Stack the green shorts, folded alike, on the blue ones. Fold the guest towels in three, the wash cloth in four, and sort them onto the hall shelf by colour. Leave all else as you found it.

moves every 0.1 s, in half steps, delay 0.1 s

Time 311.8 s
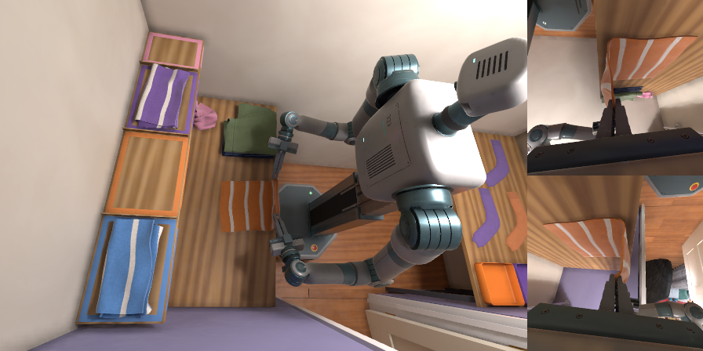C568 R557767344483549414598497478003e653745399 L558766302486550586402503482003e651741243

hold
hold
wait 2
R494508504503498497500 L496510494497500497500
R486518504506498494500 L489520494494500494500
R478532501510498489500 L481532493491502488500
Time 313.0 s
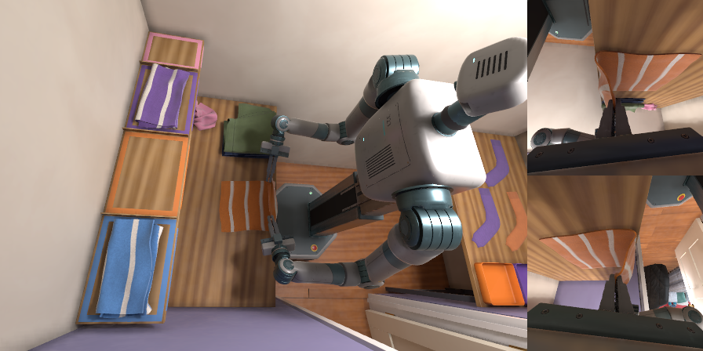C568 R551776343490557419597488480003e642747398 L552776301494558582402512484003e641743242

R467548503514500486500 L469548491486500486500
R467548503513500488500 L469550491485500488500
R468550506512498489500 L471550492487498489500
R472550507512494491500 L473552493488496492500
R474552508511494493500 L475552493490494492500
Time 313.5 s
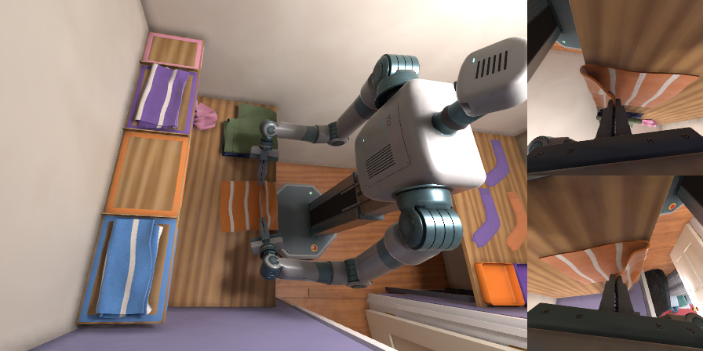C568 R543787342497565424596479479003e630748397 L545787300500565576404521483003e630744243

R476550507510492495500 L479550493489494494500
R482544509508494496500 L483544494491494495500
R486534510508496496500 L487534493492496497500
L493520495
R497508508504498499500
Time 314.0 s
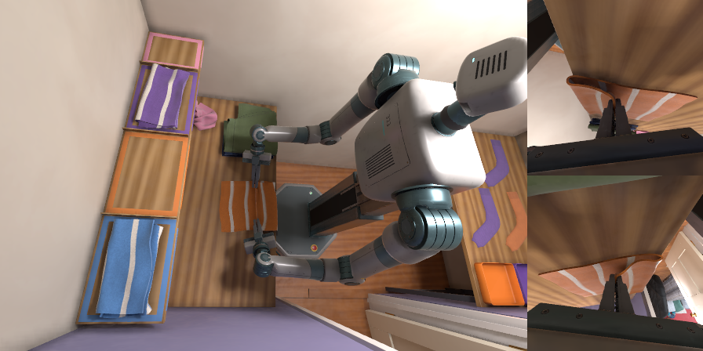C568 R539797342504568427595476482003e621747397 L541798301501568573406525478003e625745245

hold
hold
R497500508502500501515 L496500492496498499514
R495498509502500501513 L493498491496498499512
R492496506 L491496495
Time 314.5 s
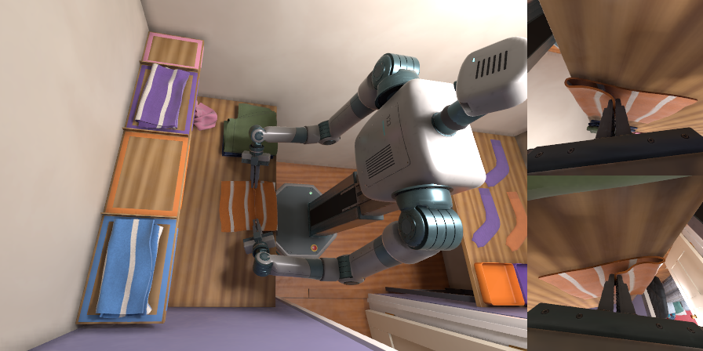C568 R538798343504570428595476482018e620747398 L541799300500569572406525477006e625745246

R492498504500500500506 L492496499498500499508
R492498504 L493496502
R494496504500500500507 L494496500
R495490513502498501500 L497490490497502501500
R498482525503496503503 L499482478497502503504
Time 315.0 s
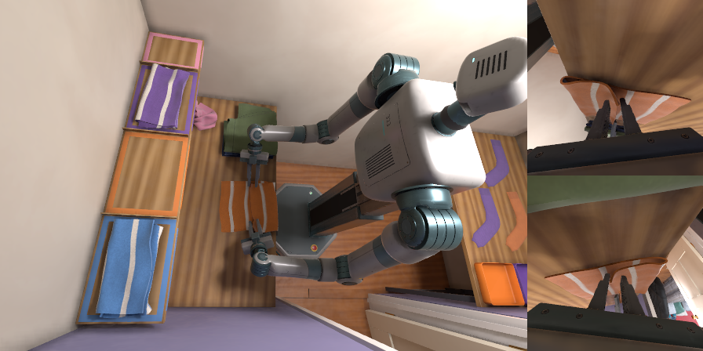C568 R536798344504570428595476482025e618747398 L538798300500570571406525476024e623745245

R496472537504494506500 L496472464496504505500
R492466542506494506500 L489466458494506506503
R485468535508494507500 L484468462491508507500
R479476524510494508505 L481472476490510509500
R469482508511492510500 L474480489488514511500
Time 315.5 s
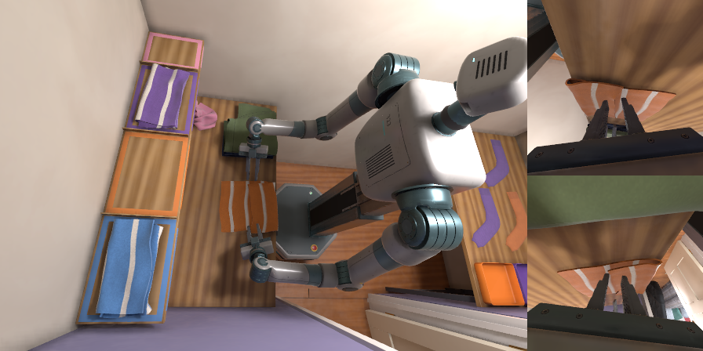C568 R534792351504573432597480485028e616747403 L536793292500573568405520478031e621743240

R459484496515492512500 L467482497485516512505
R450486486519492513500 L456486504481518510500
R445486483519492513505 L449488505481518512500
R443490482519492513500 L443492505481518512500
R443494482517492512500 L443496505483516511500
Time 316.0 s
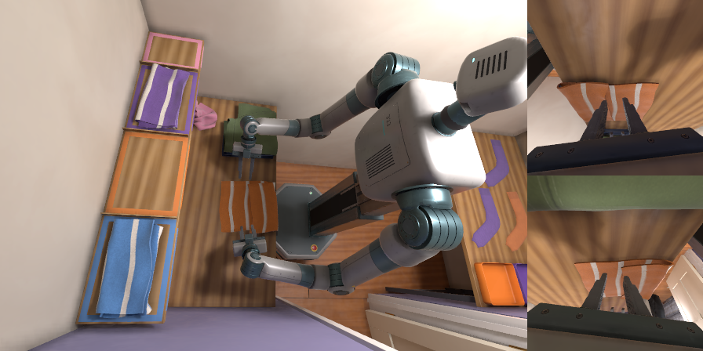C568 R524789350502581441599490489038e607745403 L528789291501581559401510489036e610742238

R448502484514492509500 L445500506487514508500
R452506485509494503500 L448506509490510503505
R456512487506494500500 L450512510491506501500
R454516486507496498500 L450516510494504500500
R454522486507496498500 L451522508494504500497
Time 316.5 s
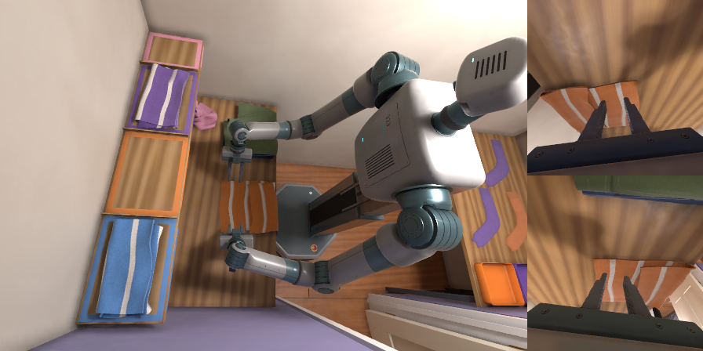C568 R512790346501586449600496494038e594742399 L515790293503587550400505498041e596739240

R454526486506496500500 L451526506494506498500
R462524489504496499500 L462526506
R473520493504496499500 L470520506496504501500
R484510497502498501500 L486512504
L495504502
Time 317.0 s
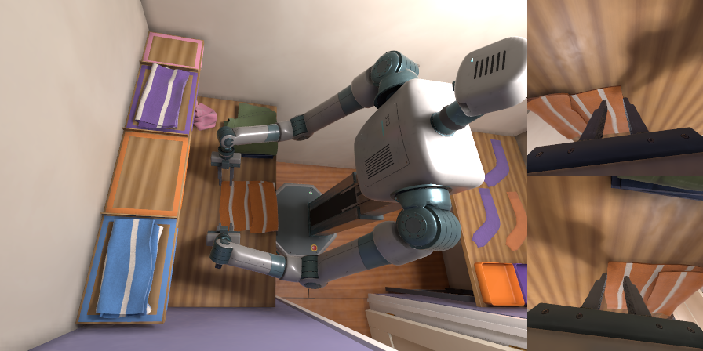C568 R502796343504588453600495498038e583738395 L505796294506588547400506502038e584736245

hold
hold
R502498501
hold
hold
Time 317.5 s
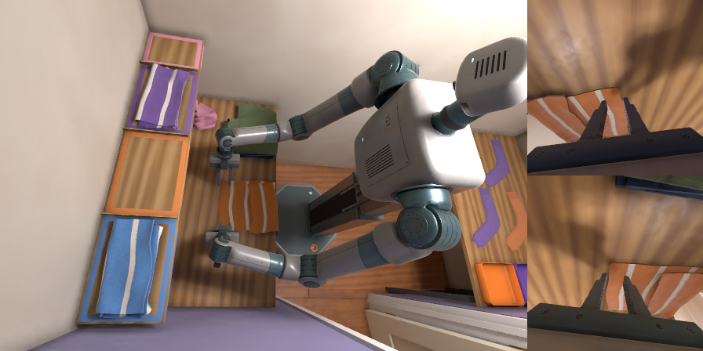C568 R502796343504588454600495498038e582738395 L504797294506589546400505502038e583736245

L500498500
hold
L499498502
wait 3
R502502501 L504502501
R503504499 L504506501
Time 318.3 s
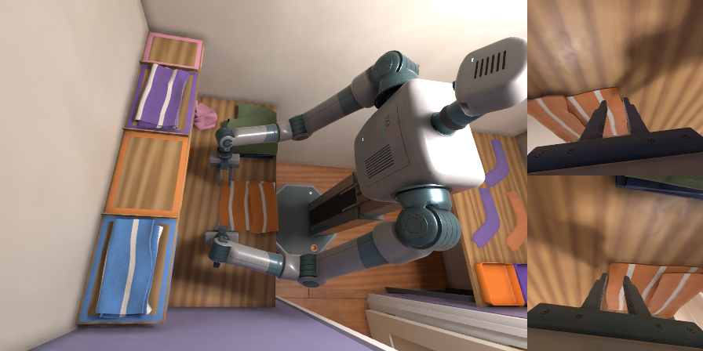C568 R502796343504588454600495498038e582738395 L503797295506589546400505502038e583736246

R501510496 L505510504
R502514494 L504512506
R503516492 L506514506
R505516493 L506516508
R504514495 L504514508502500501500
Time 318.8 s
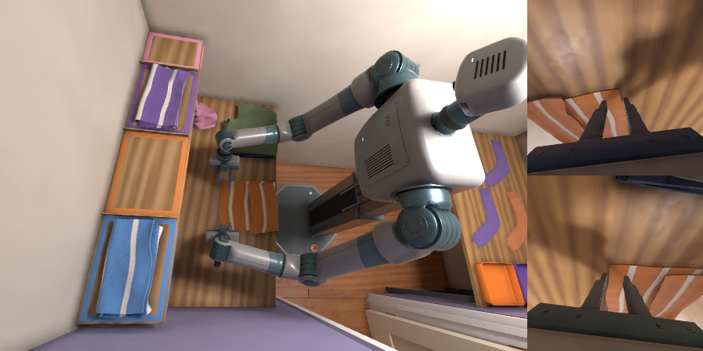C568 R502799342504588453600495498038e582738394 L504800295506589546400506502038e583736246

R503510497498502499500 L502510505
hold
hold
hold
R502500501
L502500501
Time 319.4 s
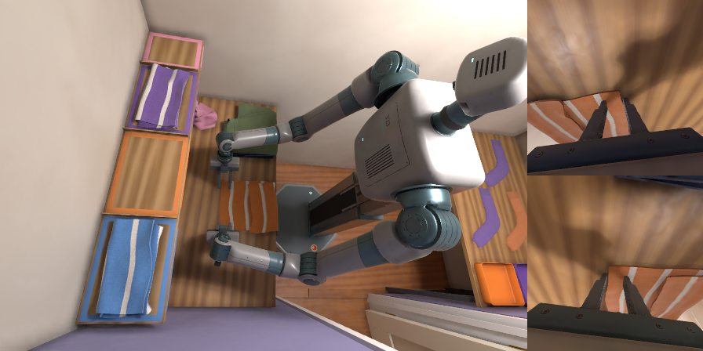C568 R502801341504588453600495497038e583738393 L504802296506588547400505502038e584736247

R502502501 L502502501
R502504501 L502504501
R502506501 L502504501
R502506501 L502504501
R502504501499500502490 L504504501500500500495
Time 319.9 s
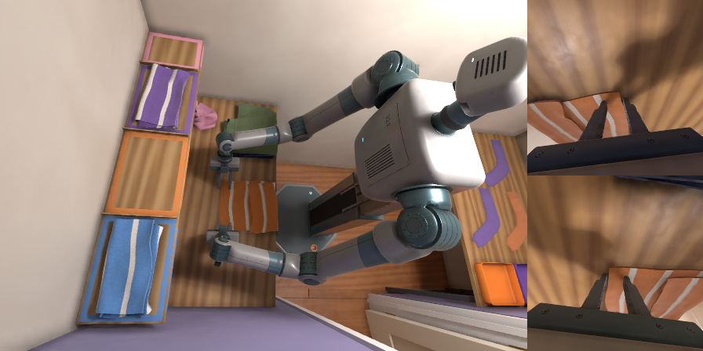C568 R502802341504588453600495497038e582738393 L504802296506588547400505502038e584736247

R506504500500500500490 L506502502
R508504501502500501497 L508502501500500500493
R510504501 L510504501
R510504501500500500493 L510504501499500502492
R512504502500500500500 L510502501
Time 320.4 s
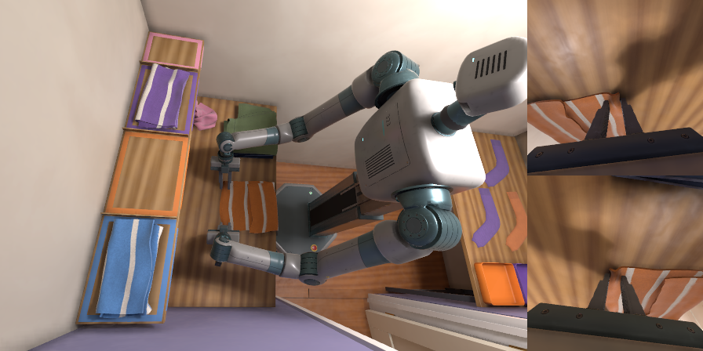C568 R503802341504588453600495498020e583738393 L505802296506588547400506502020e584736247

R510504501500500500496 L510502501498500499496
R510504501 L511504500
R510504501500500500494 L511504500500500500495
R513504500 L513504500
R513504500502500501497 L511504500500500500497
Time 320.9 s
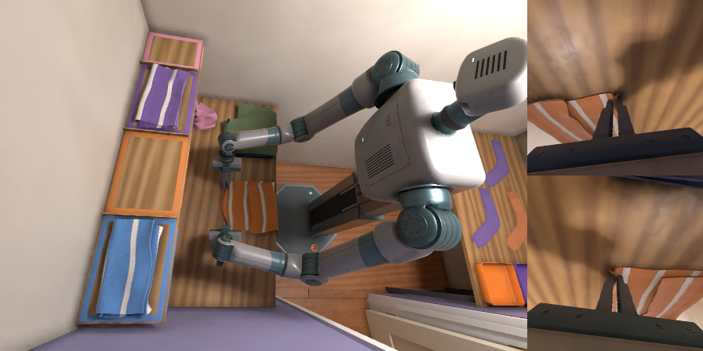C568 R504802341504588453600495498009e584739394 L507802296506588546400506502010e586737247

R512504502 L513502500
R510504501
R510504501 L510504501
L508504501
R508504503500500500490
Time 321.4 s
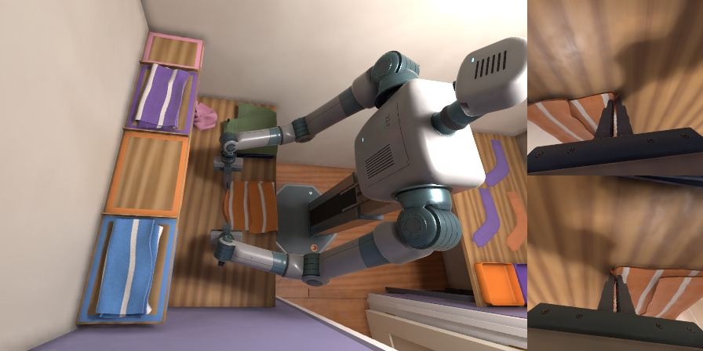C568 R505802341503588453600495497006e586739394 L508802296506588547400505502006e587738246

hold
hold
R506504502
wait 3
R501502504 L500502500
R496500505 L493500502499500502500
R488496509501500503500 L483496505
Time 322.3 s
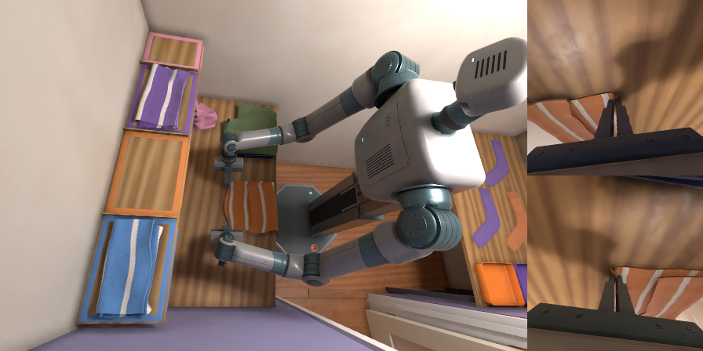C568 R506802341503588453600495497005e587740394 L508802296506588547400505502006e587738246

R483494511 L476492508499498504500
R480490514501498504500 L471490511499498504500
R478488514501498504500 L470490513500500506500
R481488512 L470488513
R481490510501500504500 L471488511500500506500
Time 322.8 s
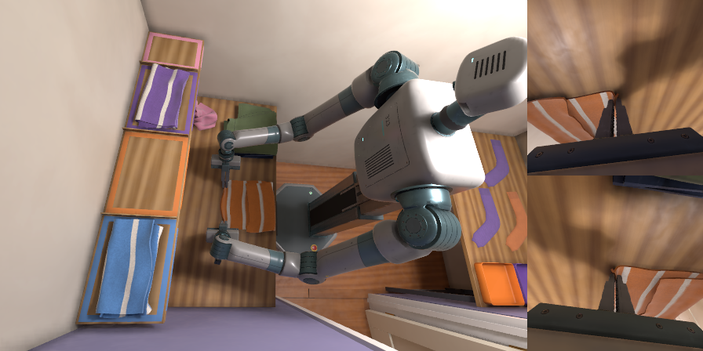C568 R502801343502588453600497498004e584738395 L503801298503588547400503502006e584737248

R484490509 L476488508
R487492506 L483492507
R492494504499500502500 L490494505
hold
hold
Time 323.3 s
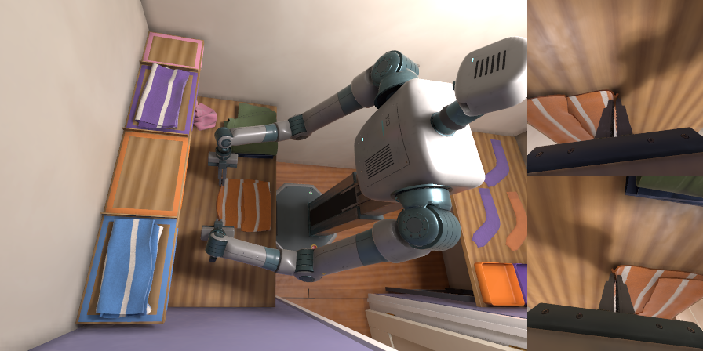C568 R498799345500588453600499498004e582737395 L497799300501589546400501502006e580735250

hold
hold
hold
R504488499501500504500 L504488499501500504500
R507476498499500508500 L511476500499500508500
R514460496500500513500 L518460498500500513500
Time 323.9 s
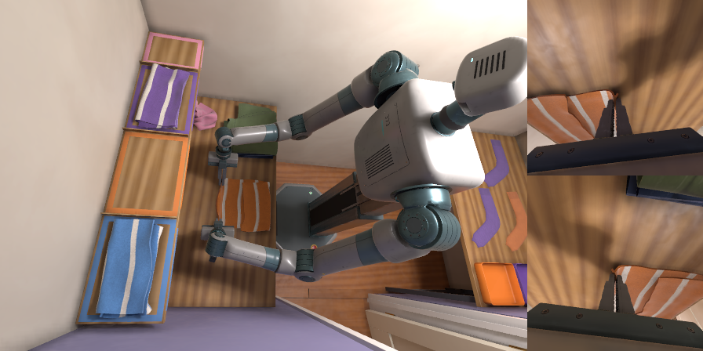C568 R498798345499588453600501498004e582737396 L497798300500588547400499502006e580735250

R521450495499500515500 L524448498501500515500
R527446495500500517500 L530446498500500517500
R529446497500500519500 L534446499500500517500
R533448497500500519500 L538448501502502520500
R539452499500500519500 L542452500502502520500
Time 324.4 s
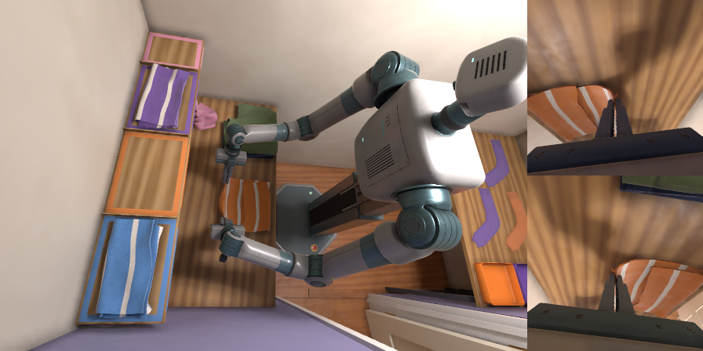C568 R503787344487588453599513498004e592741397 L503787299489588546401486502005e591739245

R545458499499500521500 L546460501502500520500
R549464498499500521500 L548466502502500520500
R553474500501498522500 L552474502501500522500
R555480500501498522500e576512520 L555478500501500522500
R556486503501500522500e581510522 L558484499502500520500
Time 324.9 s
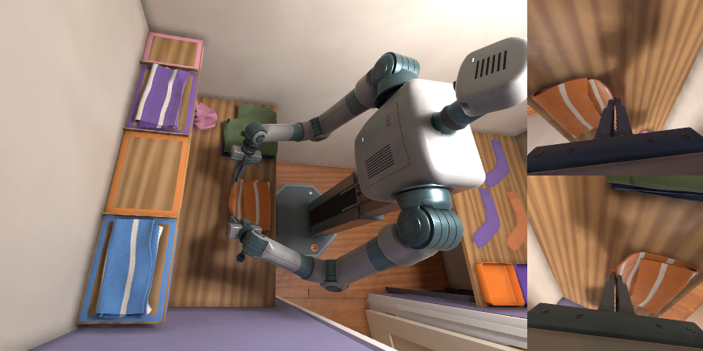C568 R513779343474585454596529498004e607745400 L514779299475585547404470502005e607742241

R559488502500500519500 L559486500502500520500
R559494502500500519500 L559492500500500519500
R561500500500500519500 L559496500500500519500
R561510500500500519500 L558506499500500517500e589492483
R560516498500500519500 L558514497500502517500e591488483
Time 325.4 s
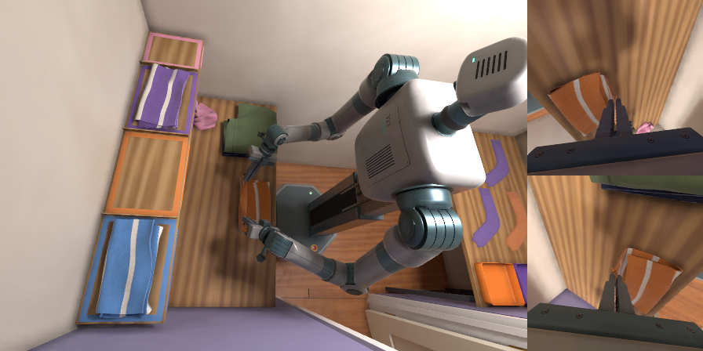C568 R527778344461580454590543498004e627747404 L527777299462580547410456502005e627743238

R558520499500500519500 L558520499500502517500e591486488
R553522500500500517500 L556526498500500517500e593486495
R551524501500500517500 L551530499500500517500
R549530500501500515500 L549534498501500515500
R547536500499500515500 L545538499501500515500
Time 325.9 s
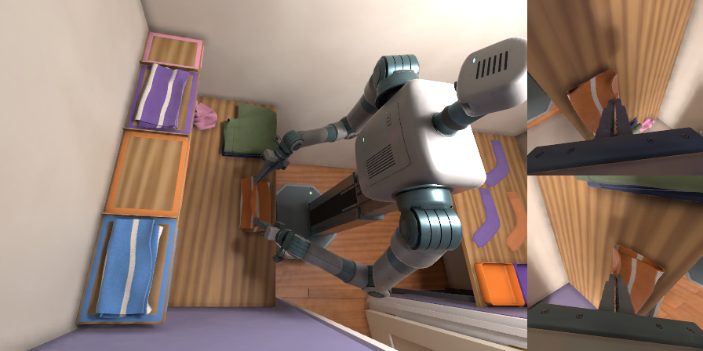C568 R539783344451574454584555499004e648745407 L539783299452574547417445502005e648740235

R543542498499500515500 L542542500501500515500
R539546497499500515500 L536548500500500513500
R535546497500500513500 L532548499500500511500
R528542499501500509500 L526542499499498508500
R519534500 L519534500500500506500
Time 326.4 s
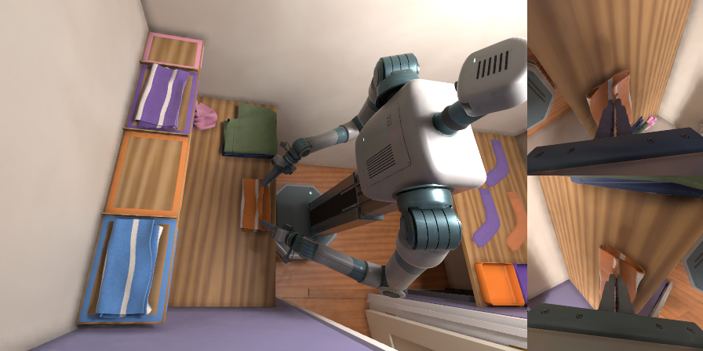C568 R548793343444568454578563499004e662741408 L547793298445569548422437502005e661736235

R512520502 L510520501
R504508501499500502500
hold
hold
hold
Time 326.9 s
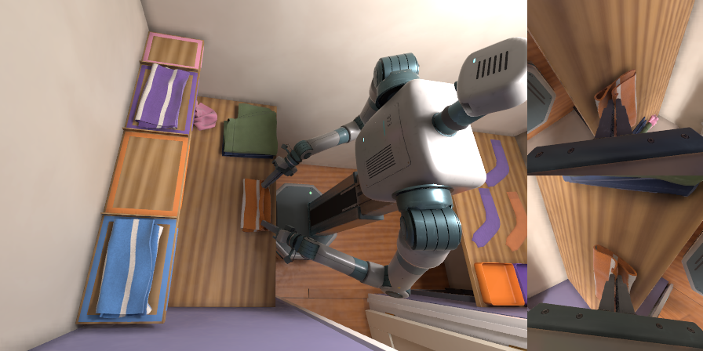C568 R549796343442567454576564499004e665740408 L549797298444568548424435502005e664735235

hold
hold
R500500500
hold
hold
R500500500
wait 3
R502498501500500494515 L502498501500500494505
R504498501501500485513 L502496501500500487511
R504496501500500477500e469510498 L501496503500500477500
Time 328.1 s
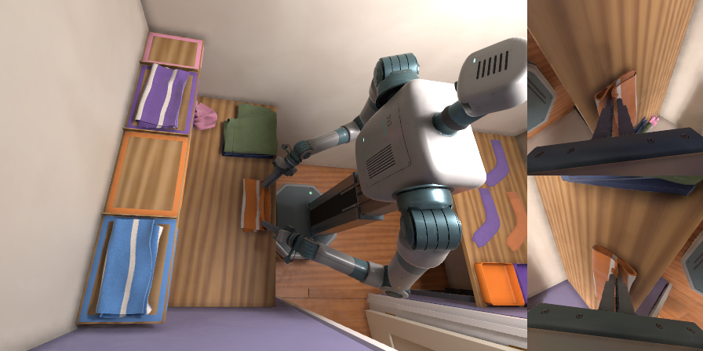C568 R550797343444569454578563499017e665740408 L549797298445569548422437502016e664735235

R504496501500502470511 L503496503499500468512
R504496501499502466500 L501494503500500464500
R504496499498500463514 L502494501499500461513
R504498499499500461500 L502496501499500461500
R504498499499500461516 L502498501498500463515
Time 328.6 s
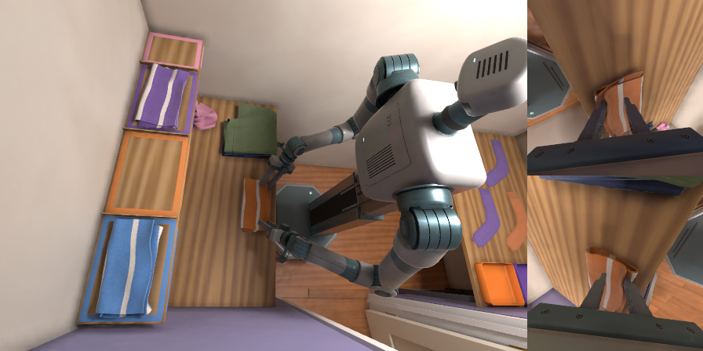C568 R550796343462580454591542498041e656743406 L549796299464580548409458502041e654738236

R502498501501500462500e425516495 L502500501498500463500
R499498502500498464515 L499500502500500464516
R497500501500498464500 L496498501501500462500
R496500501498500463508 L496498501500500464507
R496498501499500468500 L496496501498502470500
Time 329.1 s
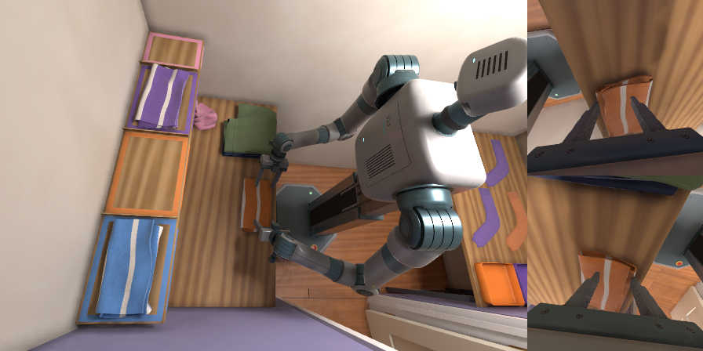C568 R550796343484587454599517498072e640746405 L549796299486587547401483501072e638742237

R496496501500500477500 L497498501498502476500
R499500502500500487500 L500500500
R502506501 L502506501500500494500
R504508501 L503510499
R502508501 L503510499
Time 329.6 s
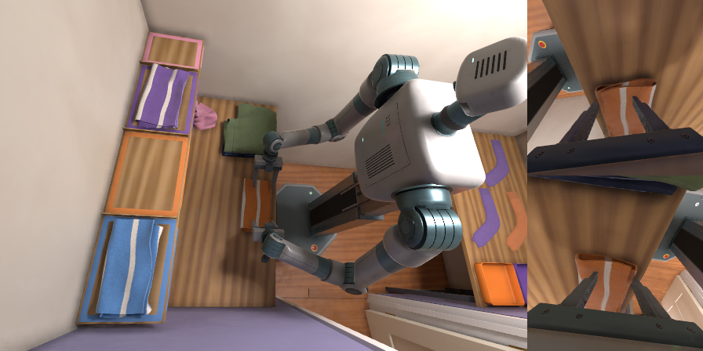C568 R549797343499588453600500498080e630747403 L548797299501588547400500502079e627743238

R501508503 L501510498
R502510501500500500494 L502510501500500500494
R512506502 L513508500
R525502500500500500490 L525502500500500500487
R534500501 L534498501
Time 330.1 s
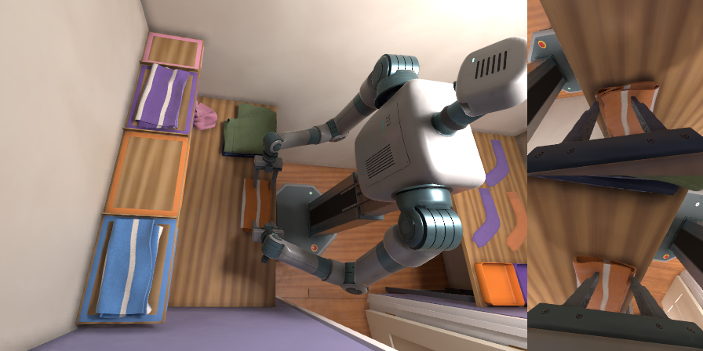C568 R550799343499588453600500498067e631747403 L549799299501588547400500502067e628743238

R534500499500500500490 L536498500499500502490
R532498499500500500490 L535500502500500500490
R532498499500500500496 L534500501500500500497
R532498501 L532498501e526494488
R532498501 L530498500
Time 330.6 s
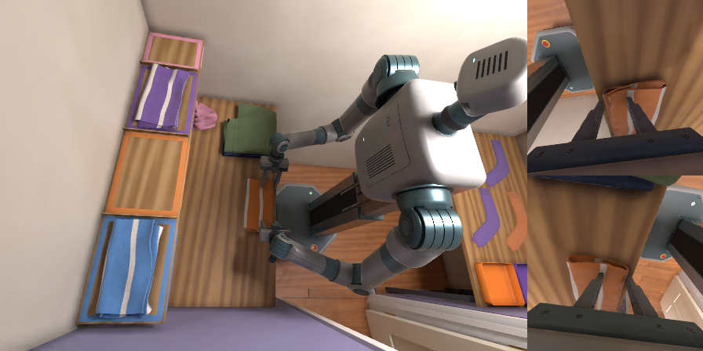C568 R557799343499588453600500497053e637747403 L557799299501588547400500502054e635742237

L523500500
R513498500
hold
R502500501
R500500500500500500505
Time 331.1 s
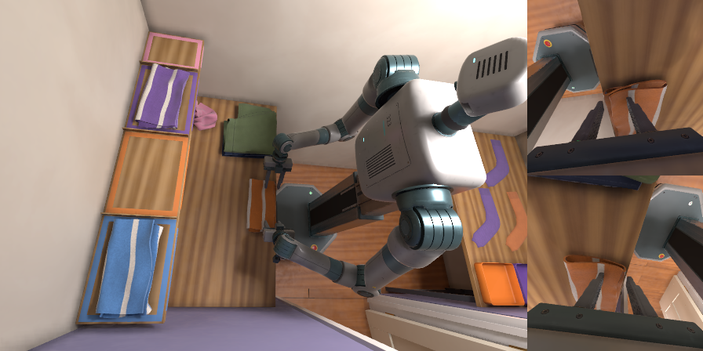C568 R561799343499588453600500497053e641746404 L560799299501588547400500502054e638741236

hold
R502498501500500500497
hold
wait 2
R502500501499500502500 L502498501499500502500
R504502499500498506500 L502498501500500506500
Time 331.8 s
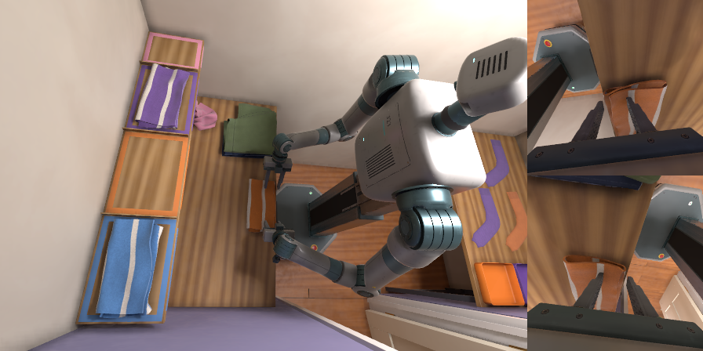C568 R560799343499588453600500497055e641747404 L560799299501588547400500502054e638741236

R506502500501498509500 L504500499499500510500
R508502501500498513500 L506500500500500513500
R508504501500500511500 L506500500500500511500
R509504499499500508500 L504500499501500509500
hold
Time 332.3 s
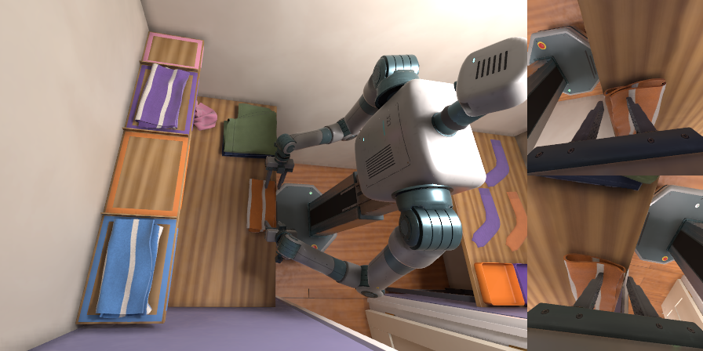C568 R561800343494588453600507499055e645746405 L560799298495588547400493502054e642741235

L500500500
hold
hold
R502500501
hold
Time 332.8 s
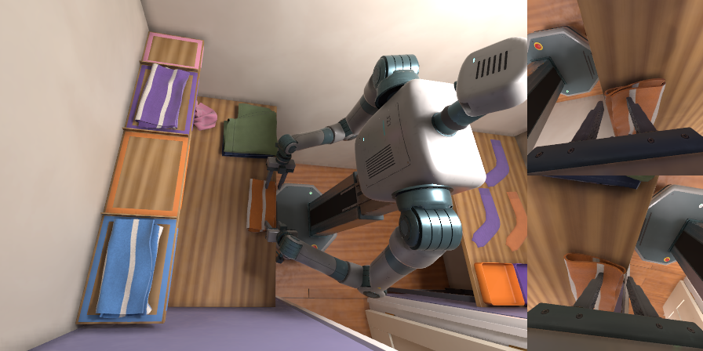C568 R562800343492588453600508499055e647746405 L561800298493588547400491502054e644740235

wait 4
R504500501
R504502501 L502502501
R502504501 L502504501
R502506501 L502504501
L502504501
R502504501 L502504501
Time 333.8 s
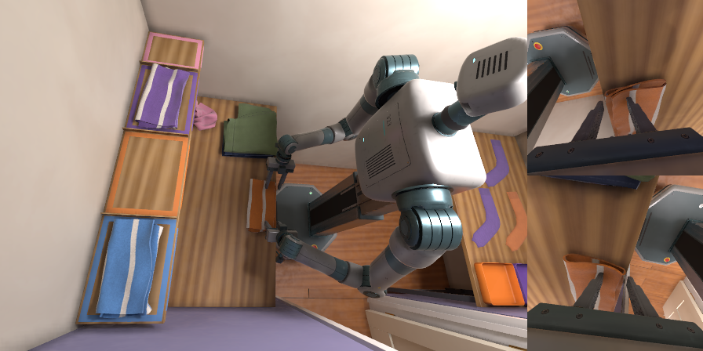C568 R562801343492588453600508499055e647745405 L561800298493588547400491502054e644740235

R500504500500500500492 L497504501500500500493
R494502500 L494502500
R491500501500500500491 L491500501500500500489
R489500500 L491500501
R491502501500500500490 L491500501500500500490
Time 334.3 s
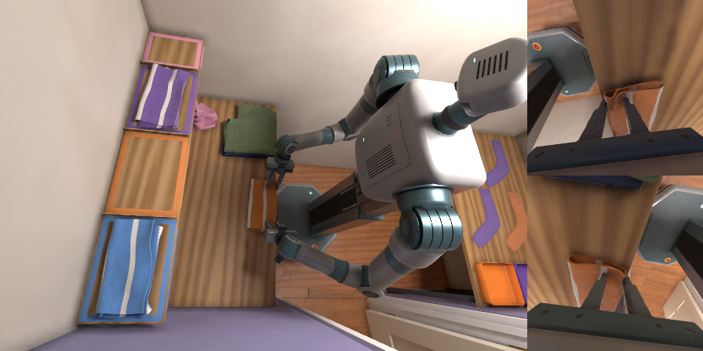C568 R561801343492588453600509499039e646746405 L559801298493588547400491502039e643741235

R491502501500500500490 L491502501498500499490
R491502501500500500490 L493502502498500499490
R489502500500500500490 L491502501
R491502501500500500490 L494502500500500500493
R491502501 L492502499
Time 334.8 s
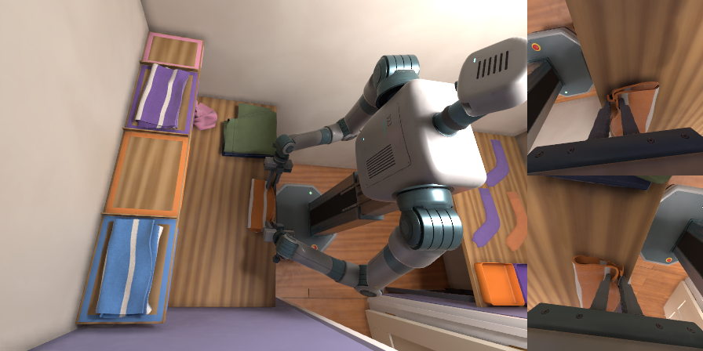C568 R558801343491588453600509499017e644746404 L557801299493588547400491502015e641741236

R491502501503500499492 L492502499500500500493
R491502501 L489502500
R491504501501500498494 L490502499498500499495
R493504502500502500494 L492502499498500499495
R495502502500502500495
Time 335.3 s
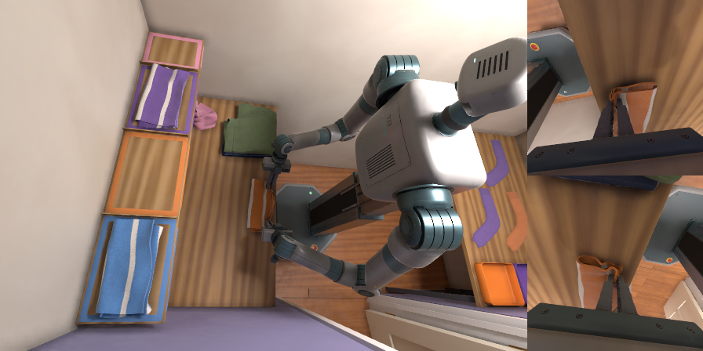C568 R557801343492588453600509499009e642746404 L555801299493588547400491502009e639741236

R497502503502500501495
R497504503502500501495
R499504502 L498504499
hold
hold
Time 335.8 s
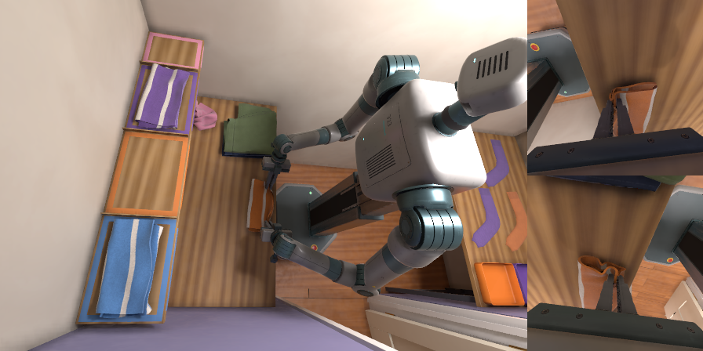C568 R556801343491588453600509499009e642746404 L555801299494588547400491503009e638742236

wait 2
R501502503 L503504499499498502500
R504502501 L507504498
R508500503 L511502500
R512500502 L515502499
R515500501502502501500 L519502500499500502500
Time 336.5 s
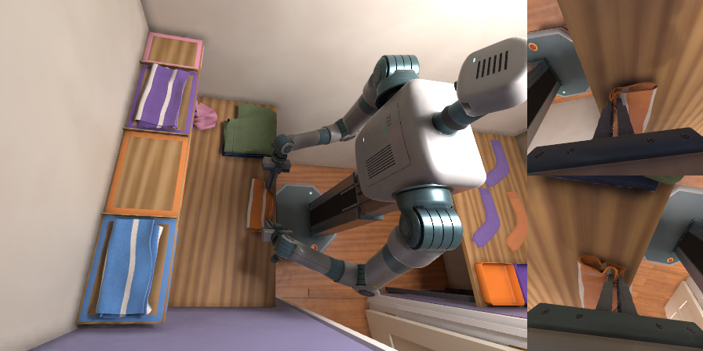C568 R556800343491588453600509498009e642746404 L555801299492588547400490502009e639741236

R517498500 L519502500
R516498502 L517502500
R514498503500500500515 L515502499500500500514
R512500502 L513502498498500499503
R510500501 L513500500
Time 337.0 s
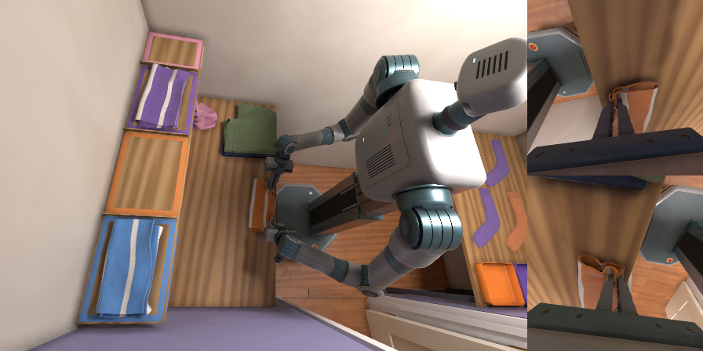C568 R560800343490588453599510498020e646746404 L558801299491588547401489502021e643741236

R511500500500500500497 L515502499498500499509
R513500498500500500510 L515502499500500500521
R515500499 L515502499
R515500499500500500520 L515502499500500500509
R513500500499500502500 L515504499500500500500
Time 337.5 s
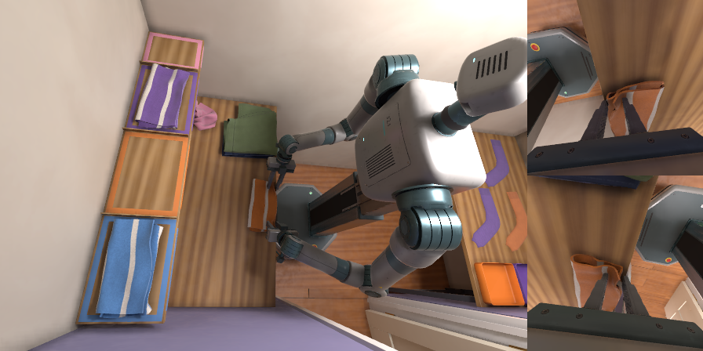C568 R562800343490588453599510498034e648745404 L560801298491588547401489502034e646740235

R513500500499500504508 L513502498499500502507
R513500500501500504500 L515502499501500504500
R513500500501500504507 L515502501501500504507
R511502500500500506500 L515502501500500506500
R511502500500500506500 L512502502
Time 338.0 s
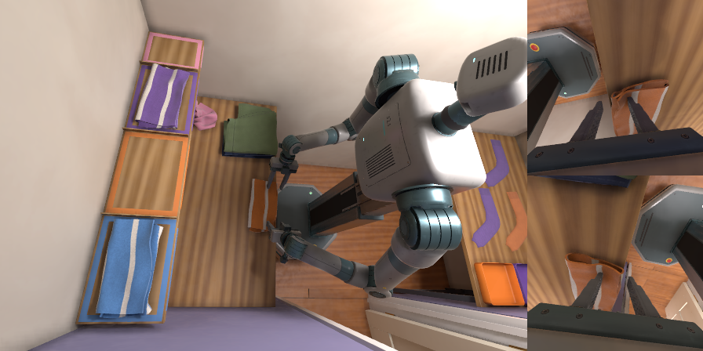C568 R565800343488588453599512498058e652744405 L564801298489588547401487502058e650739235

L510502501499500504500
hold
hold
hold
hold
R502502501
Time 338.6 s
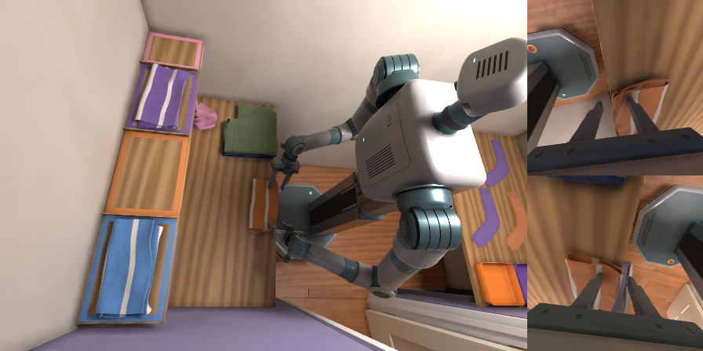C568 R566801343486587453599515498058e655744405 L565802298486587547401484502058e653738235

R502504501 L500502500
R502504501 L500504500
R500504500
R500506500
R499504502500500500491 L500502500500500500492
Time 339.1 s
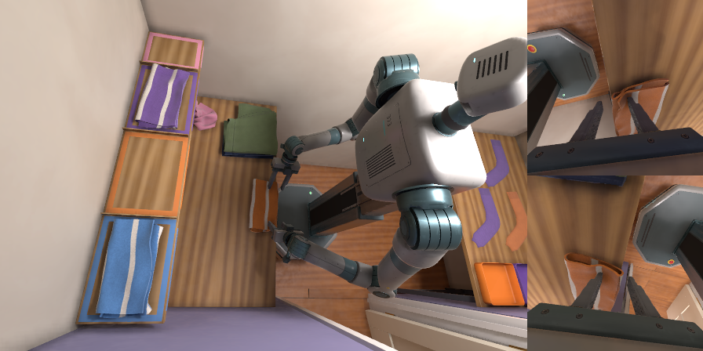C568 R566801343486587453599515498058e655744405 L565802298486587547401484502058e653738235

R496502501 L496502501
R491500501500500500492 L491502501501500498488
R489500500 L489500500
R489502500500500500490 L489502500501500498491
R489502500 L487502500
